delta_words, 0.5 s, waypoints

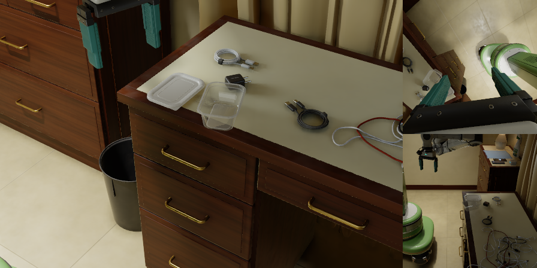R -123 434 772, 4 100 -3, -81 1 -59, 94. Camera 760, 0 62 79, 100 1 0

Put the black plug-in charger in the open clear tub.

R left 49 down 40 near 19 tipnear 16 cw 7 tipleft 29
